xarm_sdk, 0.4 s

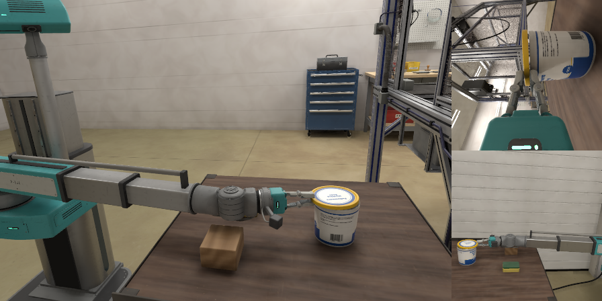R 111 1042 909, -24 97 1, 0 1 -100, 9. Camera 820 1012 1267, -92 -23 -31, -23 97 -5
arm.set_servo_cartesian([111.2, 1041.7, 908.8, -89.4, 0.0, 13.8])
arm.set_gripper_position(103)

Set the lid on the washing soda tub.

arm.set_servo_cartesian([111.2, 1041.8, 907.0, -90.0, 0.0, 13.8])
arm.set_gripper_position(311)
